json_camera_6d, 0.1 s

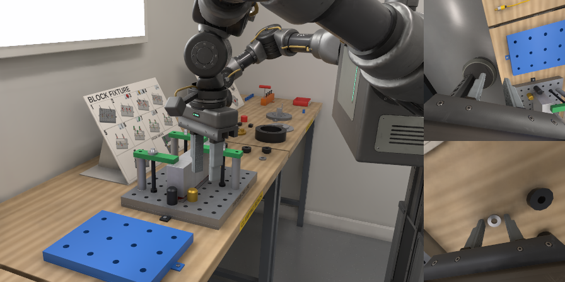R 22 45 1455, -2 95 32, 56 -25 79, 42. L -11 52 704, -3 95 31, -64 -26 72, 39. Base. Camera 514, 3 -95 -32
{"right": {"position": [0.022, 0.045, 1.455], "rotation": [-0.830, -0.198, 0.522, 0.558, -0.254, 0.790], "gripper": 0.042}, "left": {"position": [-0.011, 0.052, 0.704], "rotation": [-0.764, 0.181, -0.619, -0.644, -0.256, 0.721], "gripper": 0.039}, "base": [0.000, 0.000, 0.000]}

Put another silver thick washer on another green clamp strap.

{"right": {"position": [0.022, 0.045, 1.455], "rotation": [-0.830, -0.199, 0.522, 0.558, -0.254, 0.790], "gripper": 0.015}, "left": {"position": [-0.011, 0.052, 0.705], "rotation": [-0.765, 0.180, -0.618, -0.644, -0.256, 0.721], "gripper": 0.039}, "base": [0.000, 0.000, 0.000]}
